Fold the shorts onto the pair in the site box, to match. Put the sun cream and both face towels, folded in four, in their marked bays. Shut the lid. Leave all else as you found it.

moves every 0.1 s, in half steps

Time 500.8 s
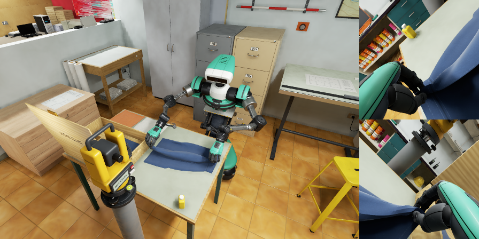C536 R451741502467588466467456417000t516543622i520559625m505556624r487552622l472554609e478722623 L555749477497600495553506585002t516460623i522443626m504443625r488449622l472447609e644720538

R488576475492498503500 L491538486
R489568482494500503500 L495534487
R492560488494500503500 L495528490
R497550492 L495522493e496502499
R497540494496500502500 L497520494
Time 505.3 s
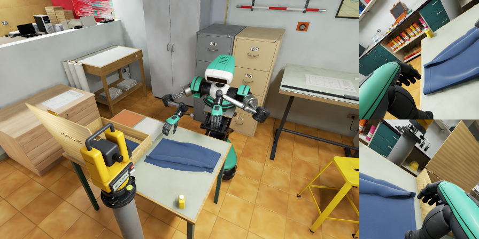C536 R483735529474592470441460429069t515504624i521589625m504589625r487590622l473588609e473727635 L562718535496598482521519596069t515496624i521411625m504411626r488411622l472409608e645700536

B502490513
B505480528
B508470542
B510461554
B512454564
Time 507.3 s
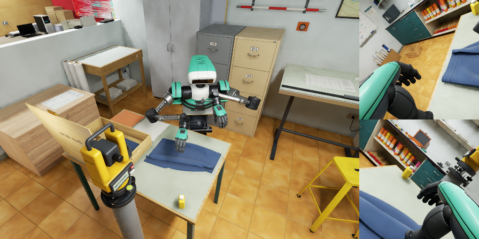C536 R507738490493592461485460409069t515504624i521589625m504589625r487590622l473588609e445728576 L571718534506598482471519594069t515496624i521411625m504411626r488410622l472409608e642700576

R538560505
R537568504
R526564502
R510552495
R497540486e499508504
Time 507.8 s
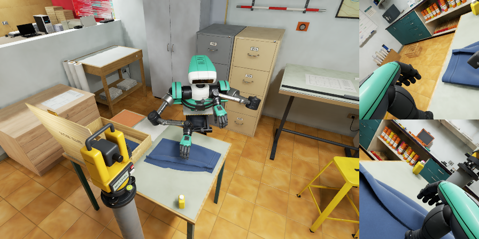C536 R513754489494592460485460410069t515504624i521589625m504589625r487590622l473588609e448735576 L571719534506598482471519594069t515496624i521411625m504411626r488410622l472409608e643700576

R489528476e497500503
R486514468
R486502462
R484498458
R484496455497500500500
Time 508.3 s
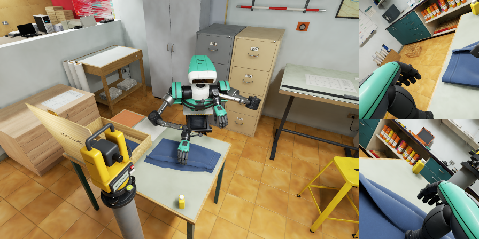C536 R510757481494592461485460410069t515504624i521589625m504589625r487590622l473588609e450734575 L571718534506598482471519594069t515496624i521411625m504411626r488410622l472409608e643699576

R482494457
R481494458
R481492456
R482488454
R481484453e512482484
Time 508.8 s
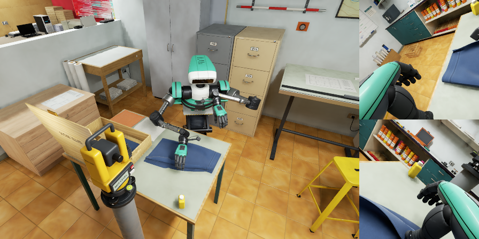C536 R505755468494591460485459410069t515504624i521589625m504589625r487590622l473588609e453733572 L571719534506598482471519594069t515496624i521411625m504411626r488410622l472409608e643699576

R478484453
R479482449
R478478447500498500500
R479462451503492500500
R484446461506484500500
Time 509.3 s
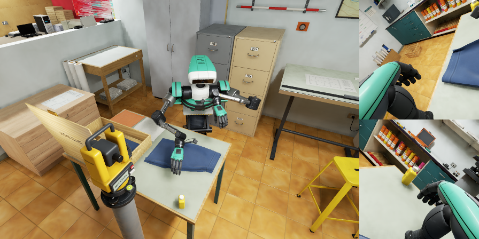C536 R499748454495592462489461409069t515504624i521589625m504589625r487590622l473588609e458727567 L571719534506598482471519594069t515496624i521411625m504411626r488410622l472409608e642700576

R491434481511476499500
R493432502514470499500 L496500502
R494444516513466501500 L479506500501494501500e480488487
R493466526511466502500 L457514499501488501500e458472475
R491486530510464504500e472486513 L435520497503482503500e435456468
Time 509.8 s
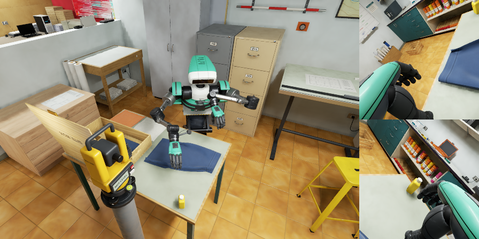C536 R498735456503596471513471405070t515504624i521589625m504589625r487590622l473588609e456719566 L567720534506598483467518593069t515496624i521411625m504411626r488410622l472409608e638697573

R490498534510464504500 L420524495504478501500e416444467
R489500536510464504500 L413524494504474501500e401436472
R490506537512464505500 L412528496504474504500e394442479
R492502536510464504500 L409528496504474504500e391442489
R495504536510464504500e492500503 L409530496504474504500e382450498
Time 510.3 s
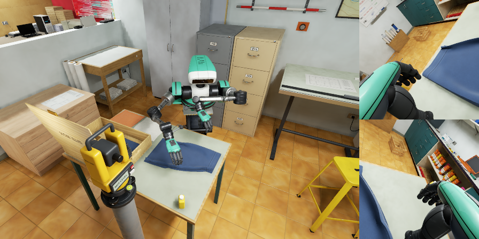C536 R496736467507598483548482414070t515504624i521589625m504589625r487590622l473588609e450718569 L542728532507599490444512582069t515496624i521411625m504411626r488410622l472409608e612682567

R493502534510464504500e493498505 L408526494504472504500e381470503
R493504537510466504500 L409528496504474504500e385502501
R493502534510466504500 L413526497503476503500e394520503
R493500531510468504500 L421522498502478504500
R494500524507474504500 L438518497502482504500
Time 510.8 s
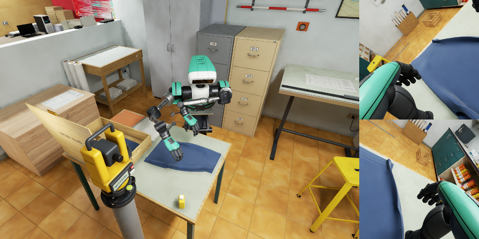C536 R494737476507600493572490432070t515504624i521589625m504589625r487590622l473588609e449717570 L519735531506600495426508567069t515496624i521411625m504411626r488410622l472409608e582682568

R497502519506482503500 L456514498501488501500
R499502510504490501500 L476508500501494501500
hold
R501498501 L500500500499500501500
hold
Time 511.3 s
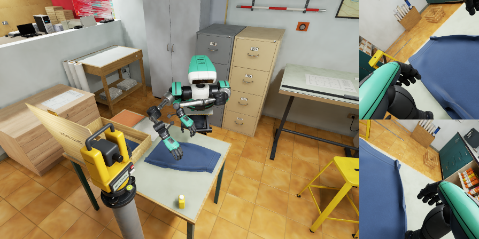C536 R494737478506600496577492436070t515504624i521589625m504589625r487590622l473588609e449717569 L514737531506600496423507564069t515496624i521411625m504411626r488410622l472409608e574685569

R500502500 L501502501
R499522499 L500520500
R497546500501500501500 L496544499
R496566499 L493564499501500501500
R494574497500500503500 L494572497
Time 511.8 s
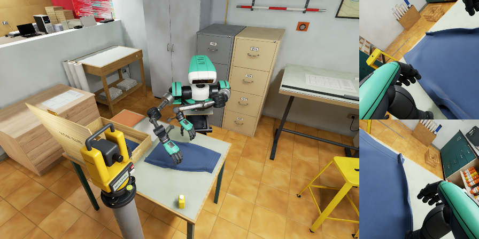C536 R493745477506600496577493436070t515504624i521589625m504589625r487590622l473588609e449720570 L514745531505600496423507564069t515496624i521411625m504411626r488410622l472409608e574689568

R494574497 L497572497501500501500
R497568500 L497568500
R500558500 L499558501
R501546499 L501546501
R501530499 L501528499499500501500
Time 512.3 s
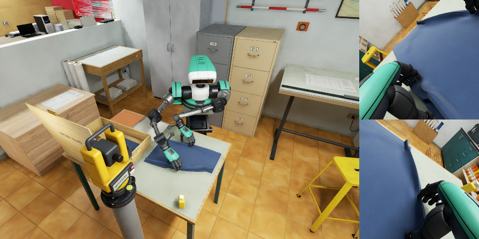C536 R493761477505600496577494436071t515503624i521589625m504589625r487590622l473588609e450727572 L513762530504600496423506564070t515496624i521411625m504411625r488410622l472409608e572698567

R501524501 L501516499
R499520499
R496516499 L499512499m500499500
Rt503502501 L499510499
R496514499t502505501i500497500m500497500r500498500l499500500 Lt500497500i500502500m500503500r500503500l500503501
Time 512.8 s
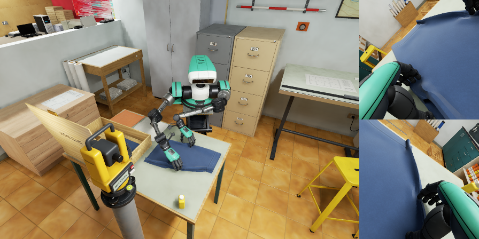C536 R493761477504600496577495436070t513503624i521589625m504589625r487590622l473588610e450727572 L513762530503600496423505564070t515496624i521411625m504411625r488410622l472409608e573699567

Rt502507500i500495500m500495500r500496500l499498500 L500508500t500494500i500505500m500505500r500505500l500505501
R499512499t502508500i500492500m500493500r500493500l499496500 Lt500492500i500507500m500508500r500507500l500507501
R499512499t501512500i500489500m500489500r500489500l499493499 L499506499t500487500i500512500m500512500r500511500l500510500
Rt501513500i500488500m500488500r500488500 Lt500487500i500512500m500512500r500512500l500510500
R500510497t501502500i500488500m500488500r500488500 Lt500487500i500512500m500512500r500512500l500510499
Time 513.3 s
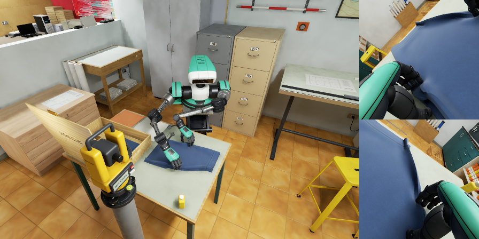C536 R492761477504600496577495436052t514509624i521575625m504575625r487576622l472578610e450727572 L513762530504600496423505564050t515488624i521422626m504422625r488424622l473422610e573699567

Rt501506500i500498500m500499500r500494500l500496499 L501508499t500489500i500511500m500511500r500505500l500508500
Rt502517499i500495499m500499499r500495500l500494500 Lt500489500i500506500m500505500r500505500l500504500
Rt502527497i500492498m500497499l500494500 Li500506500m500505500l500503500
Rt502528496i500490498m500495499 Lt501493499i499507499m500503499r500506500l500505500
Rt502523496i500490498m500493499r500496500l500496500 Lt502485496i499513497m500507498r500506500l500506500
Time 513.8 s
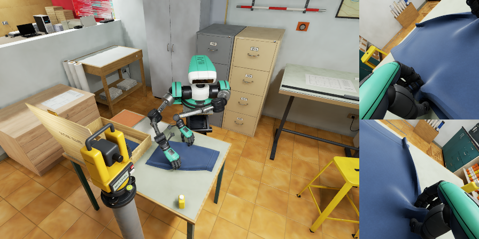C536 R492762477504600496577495436022t516530622i521565624m504570624r487570622l472572609e450727572 L514762530504600496423506564032t515477624i521429626m504430625r488433622l472431609e573698567

R501508499t501515497i500491499m500492499r500494500l500494500 Lt502478494i499517496m500509498r500506500l500506500
R500508500t501510498i500492499m500493499r500493500l500493500 L497506503
Ri500493499m500494500r500493500l500493500 L497506503t501489497m501505499r500503500l500503500
R497508500t500502500i500495499r500494500l500494500 Lt500499500i500507499m500503500r500504500l500504500
R499510499t500499501i500497500r500495499l500495500 Lt499504502i500504500m500502501r500505500l500504500
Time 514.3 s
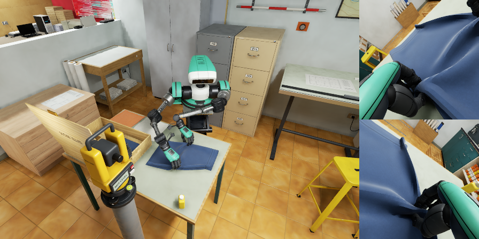C536 R493762477505600496577493436009t516537621i521559624m504562624r487560622l472562609e450727572 L514762530504600495423506564006t517461620i521439624m504439623r488440622l472438609e573699567

Rt500497501r500496499l501496500 L499508501t499506502i500503500m500501501l500504500
R497512500t499495502i500499501m500499501 Lt499506502i500503500m500501501r500504500l500503500
Rt500498501i500498500m500498500r500497500l500498500 Lt500502501i500504500m500502500l500503500
Rt500505499i499494499m500496500 Lt500493499i500507499m500503500
Rt501514495i499490496m501493498r500497500l500498500 L497510503t501484495i499511497m500506499r500501500
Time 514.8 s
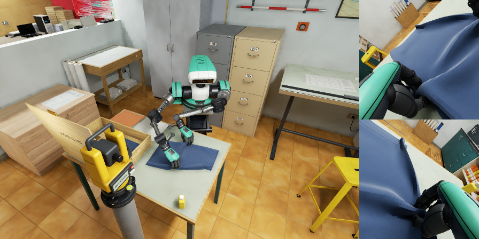C536 R493762477505600495577493436008t516536622i521558625m504559625r487556622l472558609e450727572 L514762530504600495423506564008t516464622i521441625m504441624r488444622l472442609e573699567

R496514499t501513496i499490497 Li499511496r500502500l500502500
Rt501513496i500490497r500498500l500498500 Lt501488496i499511497m500506499l500502500
Rm500495499 L497508503t501489496i500512496r500502500l500503500
Rt501514495i499489496m500494498r500498500l500498500 Lt501488495m501505498r500502500
Ri499489496r500497500l500498500 Lt501487495i500513496m501506498r500503500l501503500
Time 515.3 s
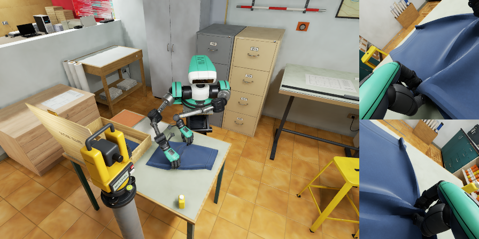C536 R493762477505600495577493436004t516538622i521556625m504557625r487554622l472555609e450727572 L514762530504600495423506564001t517460621i521443625m504444624r488447622l472446609e573699567

Rt501515495m500493498l500498500 Li499513496
R496512499i500488496 Lt500486495
Rr501498499l500499500 Li498513496m500506498r500501500l500501500
Rt501516494m500492497r501497499l500498500 Lt500485494r500502500l500501500
Rt501516494i498487495 Lt501484494i499514495m500507498
Ll500502500
Lr500501500
Lt501483493i499515495m500507497r500502500
hold
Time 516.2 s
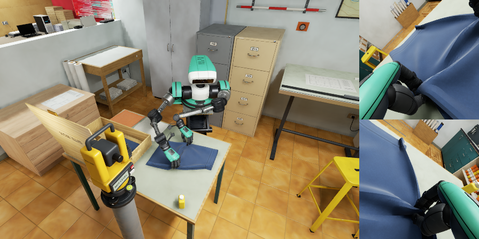C536 R493762477505600495577493436003t516538622i520556625m504556625r488551622l472552609e450727572 L514762530504600495423506564001t517461623i521444626m504446625r487451622l473449609e573698567

Lt501482493l500501500
Rt502517494 Li499515494m501507497
hold
R496510499r500498500 L497506503l500501500
R494488500i500486495m501492497l500499500 L497486500r500501500
R494462500 L496460499
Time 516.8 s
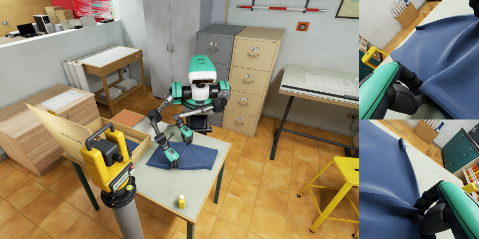C536 R493760477505600496577494436003t516538623i521556626m504556625r488550622l472551609e450727572 L513760530504600496423506564001t517461623i522445626m504447625r487453622l472451609e573698567

R497432500r500498499 L499434499t501481492i498516494m501507497
R503416503t501518493i499486495m500492497r500498499l501499500 L500420500
R506414503t501519493 L500416500
R507420498 L499420499t501480492
R503432497501500499500i499485494r500498500l500499500 L500434497
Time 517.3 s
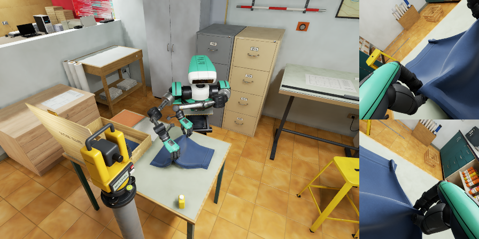C536 R493739477505600496577494436002t516538623i521556626m503554626r487549621l473550609e450719569 L513739529504600496423506564000t517462623i520445626m505448625r487453622l472451609e574690568

R499446499t501520492m501492496 L500450500501500499500m500507497
R499470499l500499500 L500470503
R500490500
Li500516494
hold
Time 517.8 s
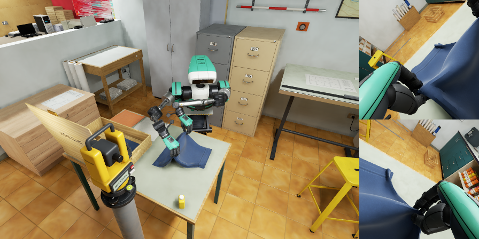C536 R493734477505600496577494436002t516538623i521555626m504554626r487547622l473549610e452716568 L513734529505600497423506564000t517462623i520445626m504448625r487453622l472451609e573687569

L500500500t501479492
hold
Li498516494
R500486503500502500500 L506486500500502500500
R497462506500506500500e492480503 L513462498500506500500i498517493e517474502
R495434512500510500500e494482503 L521434498500510500500m500508496e527446509
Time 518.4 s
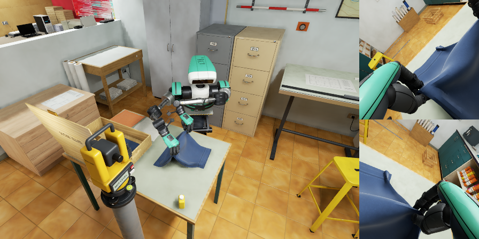C536 R492729477505600496575494434002t516538623i521555626m504554626r487547622l473549610e451714568 L515729529505600497425506566000t518462624i523446627m504448626r487453622l472451609e575684569

R491414516500514500500e493464502 L527416500500514500500t500478491e535436513
R492404517500516500500e493454502 L531406499500516500500e540430518
R494398519499518501500e496450502 L534402498500518500500e543434521
R500404521501520501500e501456499 L539402495500520500500m501504498e549438523
R502404521501524501500 L548400489501522501500e556440527
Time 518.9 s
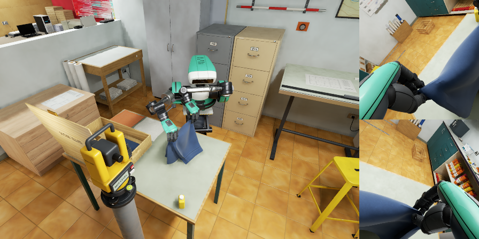C536 R491704482504600496563494422002t516538623i521555626m504554626r487547622l473549610e450703568 L524704528504600496437506577000t517461624i524446627m504451624r487453622l472451609e585667574

R511412521500526500500 L560406485501524501500e566442528
R522418520499526501500 L570418477500526500500e575452528
R533430520500526500500 L578434471500528500500e584472520
R542444516501528501500 L585448466500528500500e588492513
R547452513501528501500 L589454462500528500500e588502510
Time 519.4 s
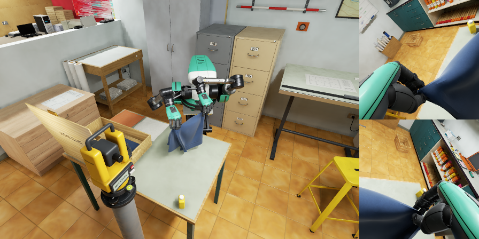C536 R497687487503600495544494410002t515538623i521555626m504554626r487547622l473549610e453693567 L541687521503600495456505590000t517461624i524446627m504451624r487453622l472451609e606657580

R552458515500528500500 L590462463500528500500e585508510
R552460517499528501500 L588464463500528500500e580514511
R553462522499528501500 L583464459499528501500
R556462521500528500500 L580464457500528500500
R559464519500528500500 L577464457500528500500
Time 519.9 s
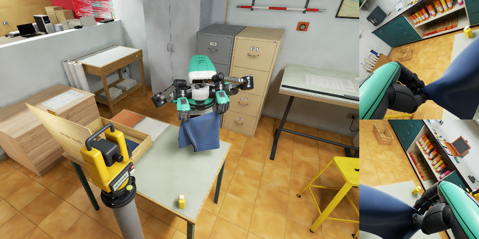C536 R513675492501600494516494402002t515538623i521555626m504554626r487547622l473549610e462685565 L566676509501600495483505598000t517461624i524446627m504451624r487453622l472451609e625661582

R560464520500528500500i499485494 L575464460500528500500
R562464521500526500500 L572464463500528500500
R556466521500522500500 L562466467497524500500
R545472516500518503500 L550474472497516500500
R529484510500512503500i499485494 L529484480500510500500
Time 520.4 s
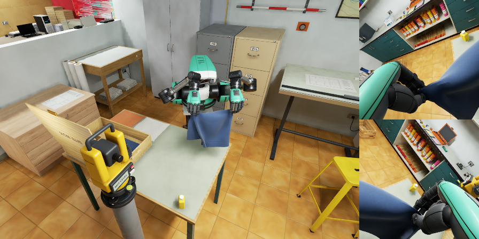C536 R527667496499600494496494400002t514538623i521555626m504554626r487547622l473549610e476676564 L582668500500600495503505600000t517461624i524446627m504452624r487453622l472451609e631665583

R512492505500504500500 L511494491
hold
L497498503499500499500
hold
R501498501
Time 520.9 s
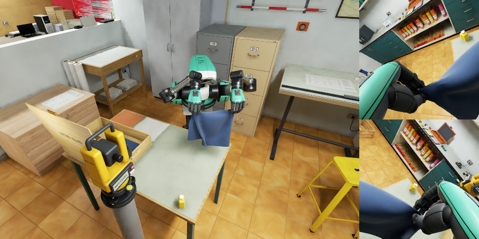C536 R527667497499600494495494400002t514538623i521555626m504554626r487547622l473549610e478675564 L583668500500600495505505600000t517461624i524446627m504452624r487453622l472451609e631665583

L501498501
hold
R501498501 L501496501
hold
hold
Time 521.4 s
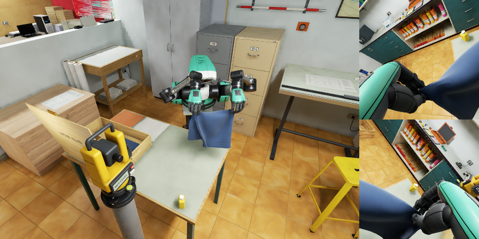C536 R528667496499600494495494400002t514538623i521555626m504554626r487547622l473549610e478675564 L583668500500600495504505600000t517461624i524446627m504452624r487453622l472451609e631665583

hold
hold
hold
B500496497
B499488490
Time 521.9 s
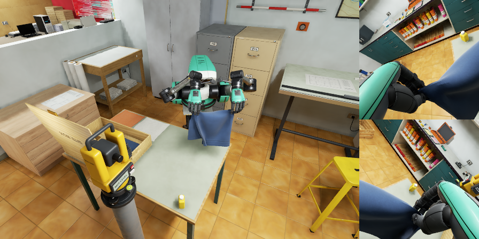C536 R527667497499600494495494400002t514538623i521555626m504554626r487547622l473549610e477675564 L582668500500600494505506600000t517461624i524446627m504452624r487453622l472451609e630665582

B499478480
B498468469
B497458460
B495450453
B494444447
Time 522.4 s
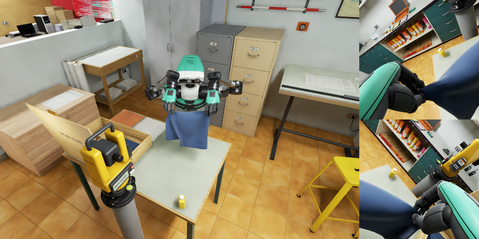C536 R484667501498600495481494402001t514538623i521554626m504554626r487547622l473549610e448675574 L539668497499600495519505598000t517461624i524446627m504452624r487453622l472451609e603665573

B494440442
L497496506 B494438440
B493437439
B493438441
B495441444
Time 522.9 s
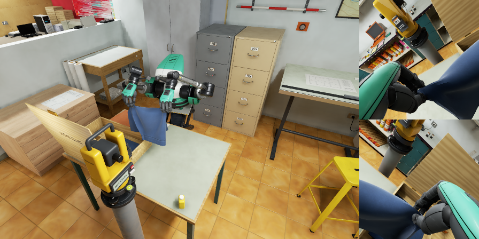C536 R418667522498600495460494408001t514538623i521554626m504554626r487547622l473549610e401675600 L471668506499600495540505592000t517461624i524446627m504452624r487453622l472451609e551665566

B495446449
B496453455
B497462463
B498471472
B499481482
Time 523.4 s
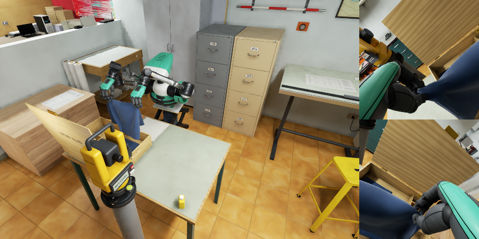C536 R382667542497600495448494415001t514538623i521554626m504554626r487547622l473549610e371675625 L432668518498600495551505586000t518461624i524446627m504452624r487453622l472451609e515665568

hold
hold
hold
hold
hold
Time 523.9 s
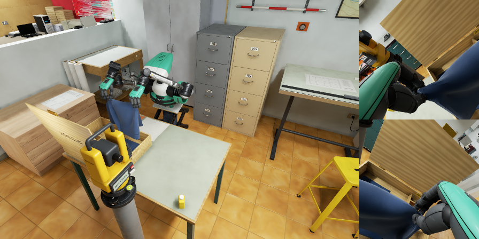C536 R380667543496600496447494415001t514538623i521554626m504554626r487547622l473549610e369675627 L429668519497600495552505585000t517461624i524446627m504452624r487453622l472451609e512665568

hold
hold
hold
hold
hold
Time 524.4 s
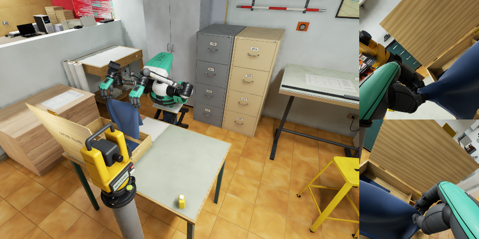C536 R379667543497600495447494415001t514538623i521554626m504554626r487547622l473549610e369675627 L429668519498600495552505585000t517461624i524446627m504452624r487453622l472451609e511665568

hold
hold
hold
hold
hold
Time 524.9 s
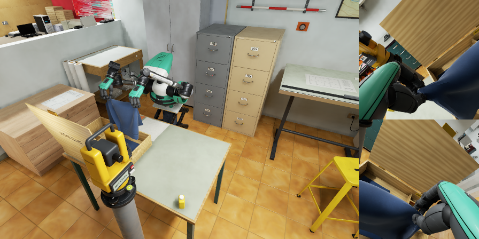C536 R379667543497600495447494415001t514538623i521554626m504554626r487547622l473549610e369675627 L429668519498600495552505585000t517461624i524446627m504452624r487453622l472451609e512665568

hold
hold
hold
hold
hold
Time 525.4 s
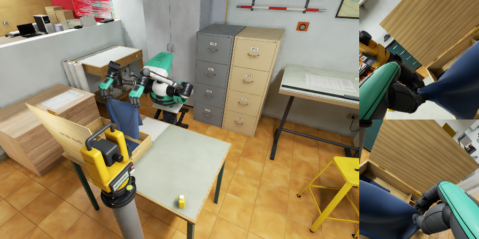C536 R379667543497600495447494415001t514538623i521554626m504554626r487547622l473549610e369675627 L429668519498600495552505585000t517461624i524446627m504452624r487453622l472451609e512665568

hold
hold
hold
hold
hold
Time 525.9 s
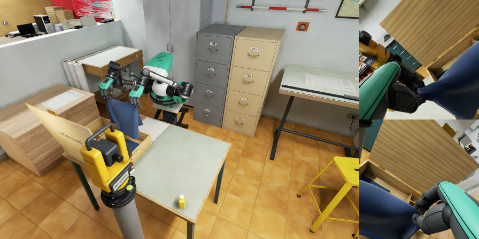C536 R379667543497600495447494415001t514538623i521554626m504554626r487547622l473549610e369675627 L429668519498600495553505585000t517461624i524446627m504452624r487453622l472451609e512665568

hold
hold
hold
hold
hold
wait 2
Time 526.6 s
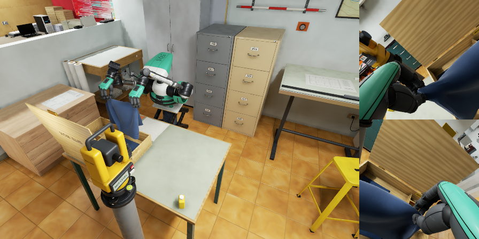C536 R379667543497600495447494415001t514538623i521554626m504554626r487547622l473549610e369675627 L429668519498600495553505585000t517461624i524446627m504452624r487453622l472451609e512665568

hold
hold
hold
hold
hold
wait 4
